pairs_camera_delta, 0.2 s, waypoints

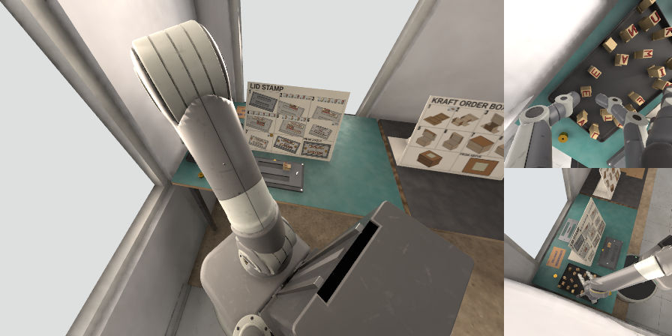R -239 -124 839, -1 46 89, 88 -43 23, 28, tips 0 -27 176, 30 125 157, 0 24 178, -30 124 157. Base. Head -42 54. Camera 679, 0 -59 -81

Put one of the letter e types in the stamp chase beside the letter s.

position x=-1 y=+1 z=+3 rotation rx=-5.2 ry=+2.6 rz=+3.6 grip=-1 thumb thumb_x=+0 thumb_y=+0 thumb_z=+0 index index_x=+0 index_y=+0 index_z=+0 middle middle_x=+0 middle_y=+0 middle_z=+0 ring ring_x=+0 ring_y=+0 ring_z=+0 | base forward=+0 left=+0 turn_left=+0.0
